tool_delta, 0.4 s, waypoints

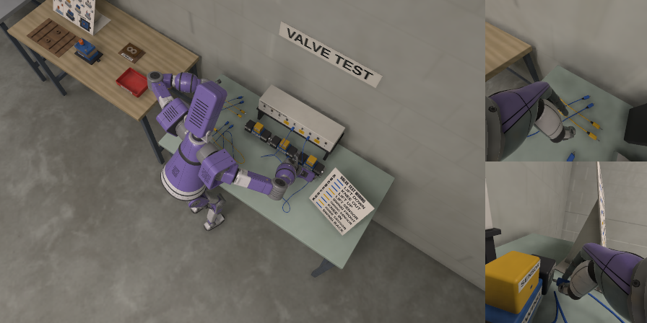R 487 2131 860, 45 87 21, 75 -24 -61, 1, tips 16 35 124, 16 58 125, 7 45 62, -10 43 56. L -78 2015 1361, 57 79 -24, 21 -42 -88, 13, tips 15 -27 124, 15 -67 125, 6 -43 74, -10 -40 66. Base. Camera 2198, 2 91 41, 100 -2 0

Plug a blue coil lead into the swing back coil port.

R506500503500500500499t503522491i504478490m500500500r500500500 L500500500t500500500i500500500m500499500r500500500 B500500500
